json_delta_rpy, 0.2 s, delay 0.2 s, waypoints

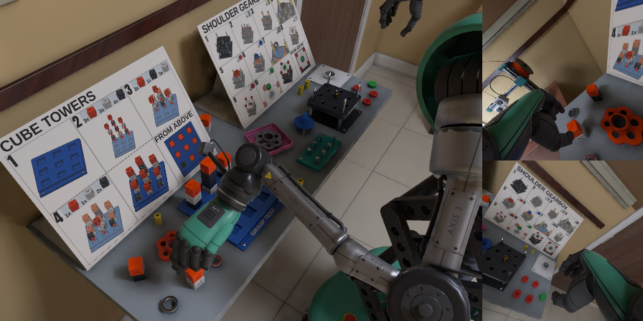R 431 -172 1034, 9 2 -100, 97 22 10, 40, tips 15 19 124, 21 74 125, 4 74 125, -12 75 122, -27 77 109. L 219 590 880, -5 24 -97, 19 -95 -24, 25, tips 15 -19 124, 16 -74 126, 6 -43 74, -10 -40 66, -21 -39 60. Camera -134 738 1519, 57 -41 -71, -58 -82 1

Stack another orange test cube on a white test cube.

{"right": {"position": {"x": 0.5, "y": 0.2, "z": 0.2}, "thumb": {"thumb_x": 0.3, "thumb_y": -0.5, "thumb_z": -0.2}, "index": {"index_x": 0.0, "index_y": 0.2, "index_z": 0.0}, "middle": {"middle_x": 0.0, "middle_y": 0.9, "middle_z": -0.7}, "ring": {"ring_x": 0.0, "ring_y": -0.2, "ring_z": 0.0}, "little": {"little_x": 0.2, "little_y": 0.6, "little_z": 0.4}}, "left": {"position": {"x": 0.6, "y": -0.5, "z": -2.8}, "rotation": {"roll": 0.1, "pitch": -0.1, "yaw": 0.1}, "thumb": {"thumb_x": 0.0, "thumb_y": 0.4, "thumb_z": 0.0}, "middle": {"middle_x": 0.0, "middle_y": -0.6, "middle_z": -0.5}, "ring": {"ring_x": 0.0, "ring_y": 0.3, "ring_z": -0.6}, "little": {"little_x": 0.2, "little_y": -0.2, "little_z": -0.3}}}
